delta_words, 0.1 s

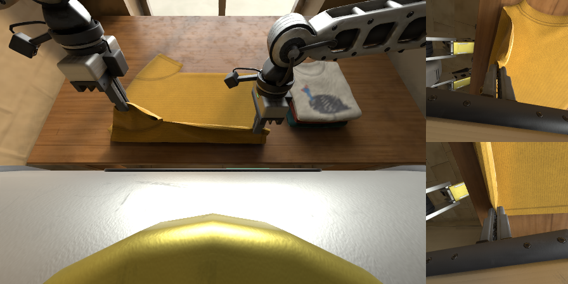R 121 364 182, 0 97 -25, 0 25 97, 3. L -211 292 208, 0 97 -25, -1 25 97, 4. Base. Head 0 69. Camera 1228, 0 93 36, 100 0 0

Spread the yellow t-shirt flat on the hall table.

R down 1 away 6 tipnear 3 close 2 L down 5 away 13 tipnear 3 open 1 B500500500
